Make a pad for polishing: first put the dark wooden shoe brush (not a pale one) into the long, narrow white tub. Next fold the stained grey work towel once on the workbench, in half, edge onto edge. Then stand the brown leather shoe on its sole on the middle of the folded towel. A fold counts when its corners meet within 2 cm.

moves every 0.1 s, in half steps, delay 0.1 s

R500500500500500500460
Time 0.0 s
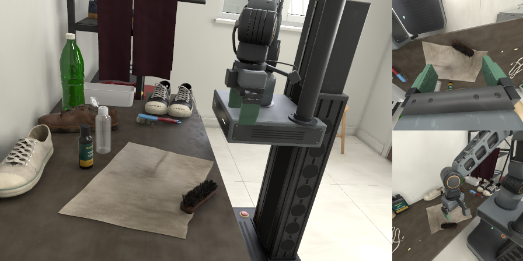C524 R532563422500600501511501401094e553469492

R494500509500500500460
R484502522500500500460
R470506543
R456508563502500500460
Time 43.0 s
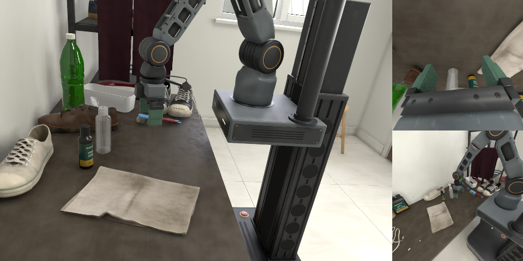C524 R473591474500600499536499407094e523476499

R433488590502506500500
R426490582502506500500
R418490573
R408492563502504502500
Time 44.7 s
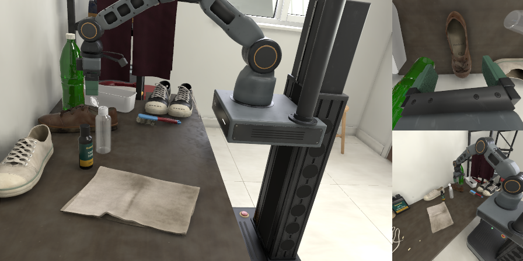C524 R421587510500600500526500403094e496497514

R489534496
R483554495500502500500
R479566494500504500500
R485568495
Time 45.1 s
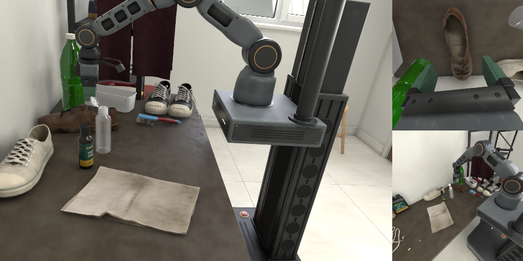C524 R418594509500600500525500403094e493502513

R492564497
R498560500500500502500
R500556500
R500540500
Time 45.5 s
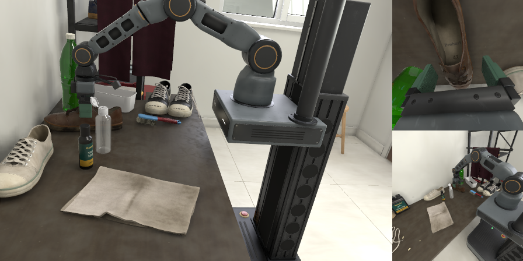C524 R416609508500600500523500403094e488512513

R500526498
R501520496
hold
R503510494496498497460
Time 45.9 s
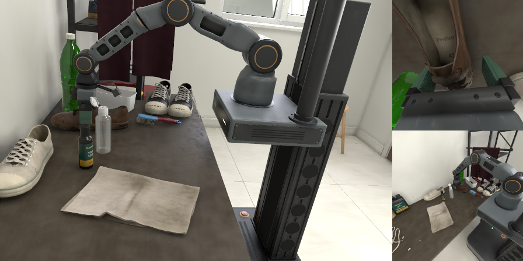C524 R416614509499600501523502403094e487515513

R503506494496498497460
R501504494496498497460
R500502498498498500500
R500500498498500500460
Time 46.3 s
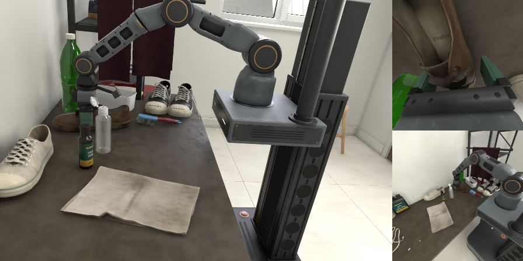C524 R416615508500600501523501403084e486516513

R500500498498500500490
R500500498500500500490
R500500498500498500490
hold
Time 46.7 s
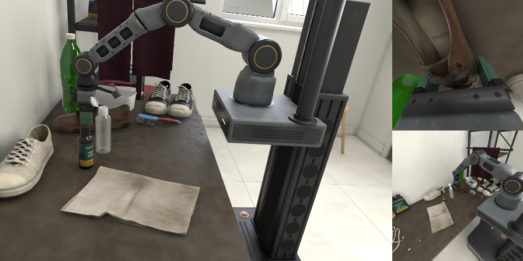C524 R416615508499600501523501403078e486516512

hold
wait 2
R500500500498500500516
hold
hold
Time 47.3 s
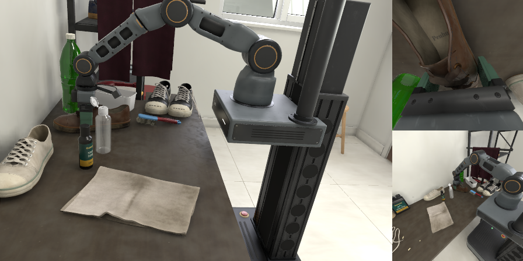C524 R416615508499600500524500403078e486516513

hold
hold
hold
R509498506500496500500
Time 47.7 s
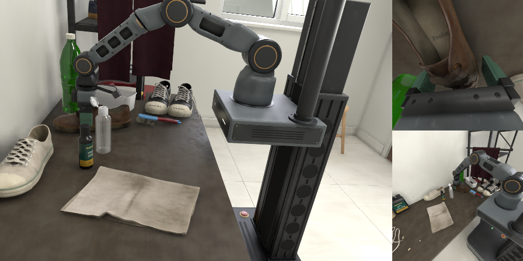C524 R416615508499600500524500403094e486516513

R524494512500488500500
R537494519500480500500
R544498524500476498500
R542502524500476498500
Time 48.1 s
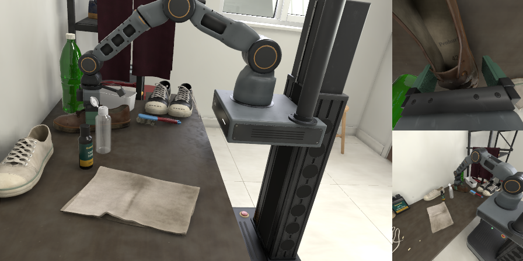C524 R421614510499600499532500405094e488511514

R531504518500482500500
R519506509500490500500
R508504503
hold
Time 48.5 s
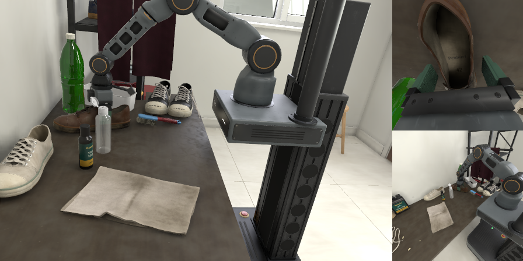C524 R428615514500600499544499410094e490506516

R500500500500500500460
R500500500500500500460
R500500500500500500460
hold
R500500500500500500460
R500500500500500500460
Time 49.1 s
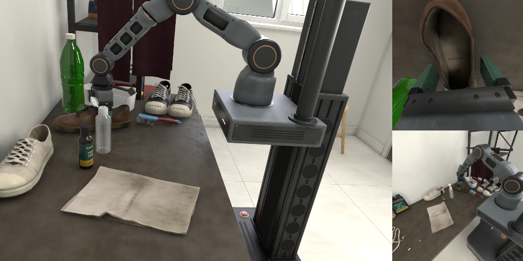C524 R428615514500600499545499410083e490506516

R500500500500500500460
R500500500500500500460
R500500500500500500490
R500500500500500500490
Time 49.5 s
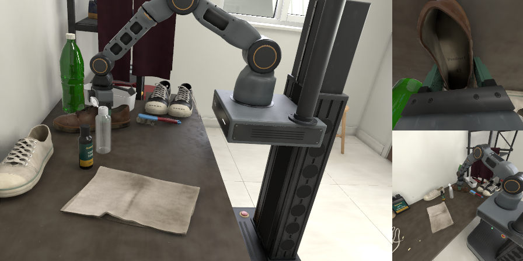C524 R428615514500600499545499410062e490506516

R500500500500500500490
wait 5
R500482500
R502462500
R514434500
R533420498500502500500
R562428495500518500500
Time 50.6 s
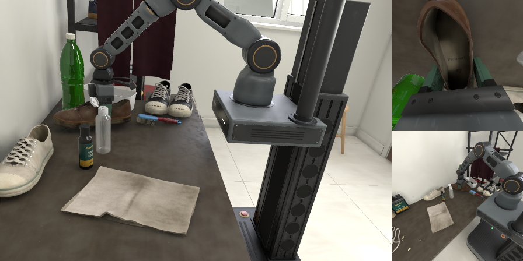C524 R429608514501600499545499410062e493501516

R589450493500534500500
R603474492500536500500
R607488491500534500500
R609494483500536500500
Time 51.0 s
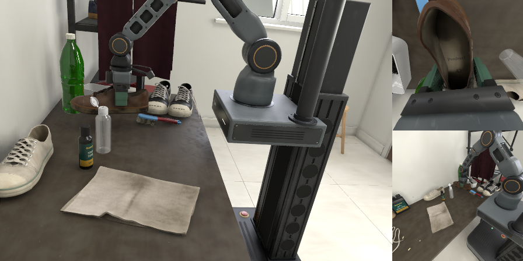C524 R446596513500600500526500404062e506485516

R607494472500538500500
R599496457500536500500
R591498443500534500500
R580498429498532498500
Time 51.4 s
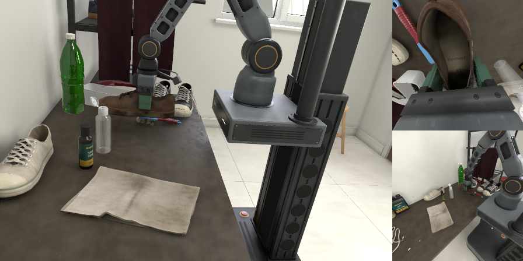C524 R469596507500600500499500400062e518476513

R570498417498530500500
R559500409500528500500
R551500406500526500500
R544500402498528500500
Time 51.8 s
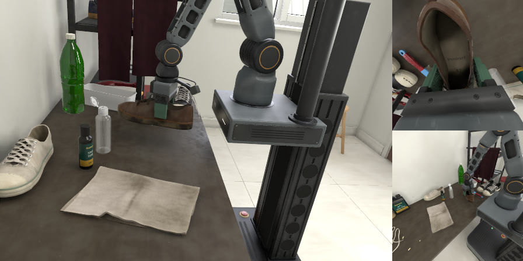C524 R484596490500600501476501403062e526473505

R535500396498528500500
R525502393498522500500
R515502391498514500500
R504500389498500500500
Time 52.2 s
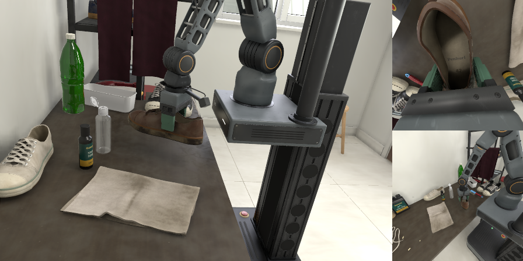C524 R492596468500600501458501409062e529474495

R493500389500486502500
R483500389500482502500
R475500390500482500500
R468502393498480500500
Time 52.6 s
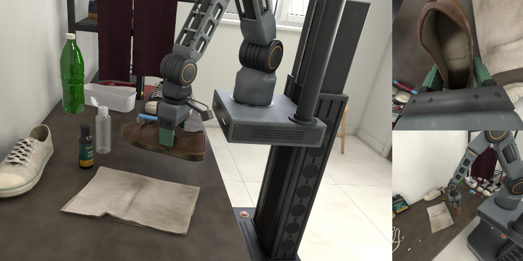C524 R492597445500600501463501407062e528480483

R466502392498480502500
R466502394500482502500
R467506401500484502500
R475530426500488502500
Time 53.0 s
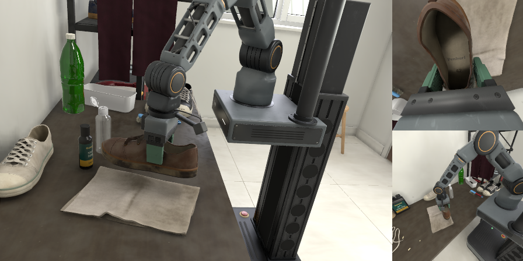C524 R485597422501600501476501403062e525490472

R485550457498492502500
R493552482
R497542495
R500532500500500500500
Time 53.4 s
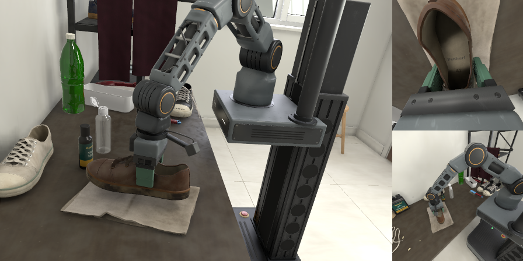C524 R482606411500600500482500402062e521502464

R500524500
R500518500
R500514502
R500508500
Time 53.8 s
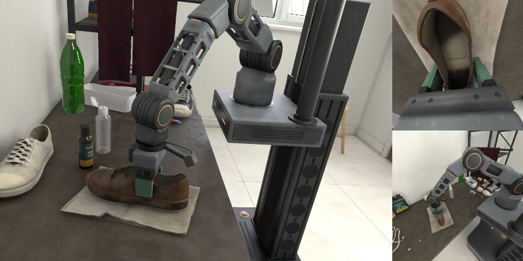C524 R482613411501600500482500402062e520506462

hold
hold
R498500502500500500500
R500498500
hold
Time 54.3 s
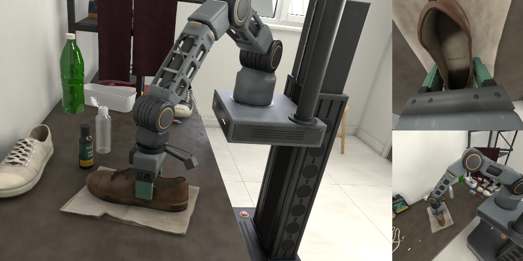C524 R482613411500600500482500402062e520506462

hold
hold
R500500500500500500526
hold
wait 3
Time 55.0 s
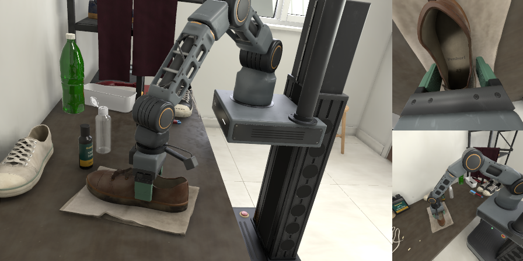C524 R482614411500600500482500402076e520506462

hold
hold
R500488502
R500472502
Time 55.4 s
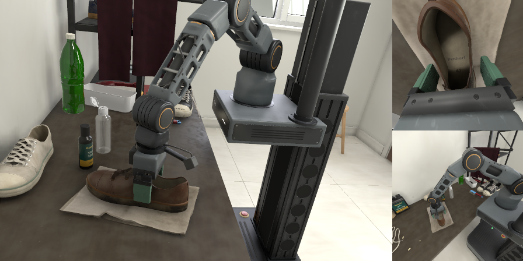C524 R482613411500600500482500402088e520506462

R500446500
R500424500
R503410507
R510406514
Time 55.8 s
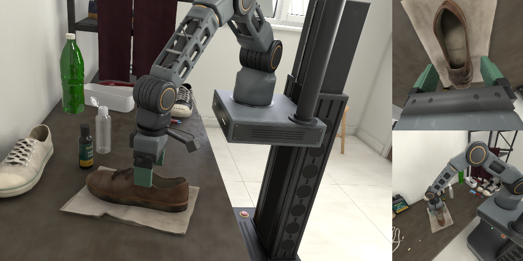C524 R482600411500600500482500402088e522500465

R523412532
R536424549
R539440556
R534456549
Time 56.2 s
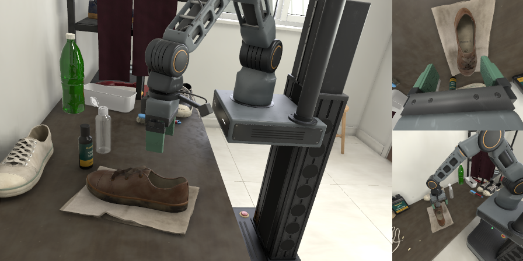C524 R488582419500600500482500402088e529486474

R525472533
R513484519
R507494507
R502498502
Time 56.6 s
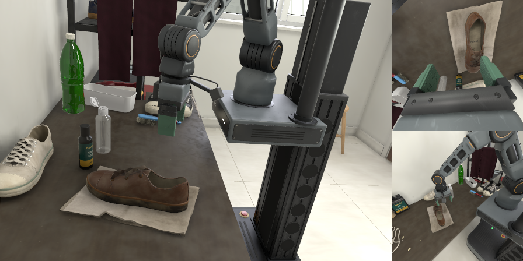C524 R492576425500600500482500402088e534478482

hold
hold
hold
hold
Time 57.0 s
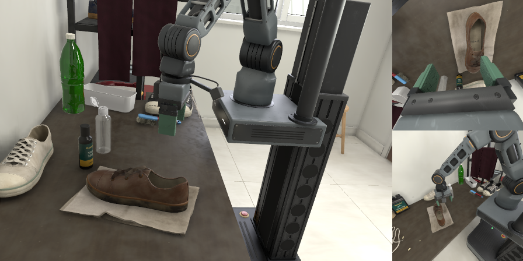C524 R492576425500600500482500402088e534478482

hold
hold
hold
hold
